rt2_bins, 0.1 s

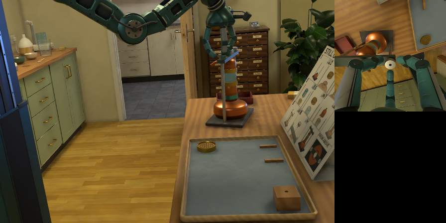R 578 286 262, 0 1 -100, -72 -69 0, 36, tips 0 -27 152, 22 13 152, -23 13 152. Base. Camera 625 -1021 484, -18 94 -30, 98 16 -9

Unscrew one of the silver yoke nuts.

0 128 128 128 128 128 128 193 128 128 128 128 128 128 128 128 128 128 128 128
